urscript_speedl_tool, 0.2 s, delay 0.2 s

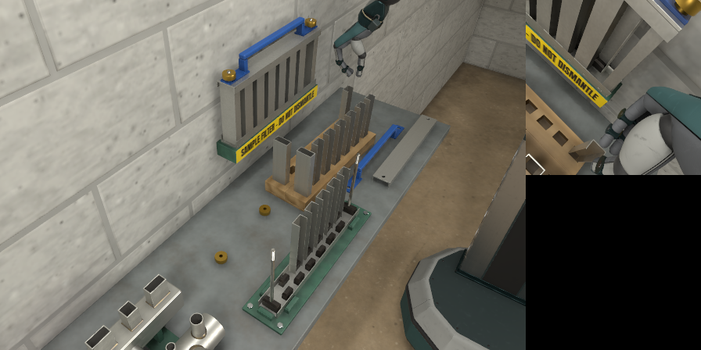R 245 620 1109, 19 96 -19, -82 26 51, 11, tips 15 23 125, 21 49 123, 4 50 121. Base. Camera 844, 0 67 74, 100 0 0

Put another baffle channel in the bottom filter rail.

speedl(in_tool([-0.015, 0.064, 0.048, 0.00, 0.02, 0.04]), a=5)
rq_move(225)
set_thumb([0.000, 0.000, 0.000])
set_index([0.000, 0.000, 0.000])
set_middle([0.000, 0.000, 0.000])
set_base([0.000, 0.000, 0.00])
